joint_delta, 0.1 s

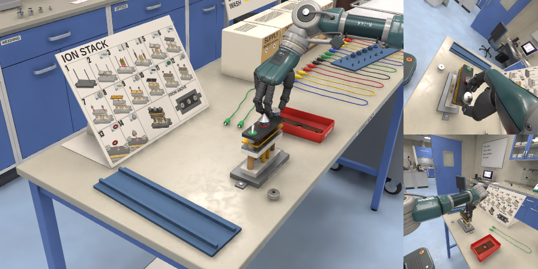R joints 119 89 -117 90 -55 76 111, 440 -425 145, 1 1 -100, 42 91 1, 37, tips 14 20 124, 24 72 126, 6 73 125, -10 40 63, -22 40 56. Torso joints 677. Base. Camera 167 528 636, 38 -78 -50, -90 -44 0

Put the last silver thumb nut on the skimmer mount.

R500500500500499500500499t500500500i500500500m500500500r500500502l500500502 B500500500
